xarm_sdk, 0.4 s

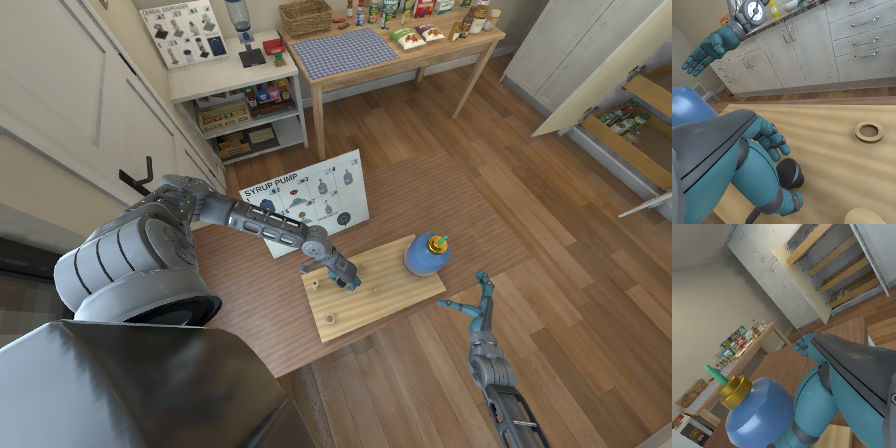R 570 -52 983, 6 96 -28, 100 -6 0, 96, tips 16 -36 106, 21 130 107, 4 130 108, -12 131 105. L 309 171 861, -11 -9 -99, -52 86 -2, 49, tips 15 -15 124, 24 -79 125, 6 -79 125, -10 -40 66. Base. Camera 196 51 1667, 25 36 -90, 82 -58 0
right.set_servo_cartesian([569.7, -51.8, 983.3, 179.7, -74.0, 86.6])
right.set_gripper_position(850)
right.move_thumb(15.6, -36.3, 106.1)
right.move_index(21.5, 129.8, 106.7)
right.move_middle(4.3, 130.5, 107.9)
right.move_ring(-12.1, 130.7, 104.6)
left.set_servo_cartesian([308.5, 171.4, 861.4, -178.6, -8.0, -149.0])
left.set_gripper_position(433)
left.move_thumb(15.2, -15.2, 124.3)
left.move_index(23.6, -79.0, 125.2)
left.move_middle(5.9, -79.2, 124.9)
left.move_ring(-10.0, -40.1, 66.5)
base.move(0.0, 0.0, 0.0)

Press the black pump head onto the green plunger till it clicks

right.move_thumb(15.5, -36.4, 106.0)
right.move_index(21.0, 129.7, 106.0)
right.move_middle(4.4, 130.5, 107.9)
right.move_ring(-12.1, 130.8, 104.5)
left.set_servo_cartesian([308.5, 171.5, 861.6, -178.7, -8.0, -149.1])
left.set_gripper_position(311)
left.move_thumb(15.3, -21.8, 124.3)
left.move_index(23.5, -71.5, 125.2)
left.move_middle(5.8, -71.8, 124.9)
left.move_ring(-10.0, -40.1, 66.6)
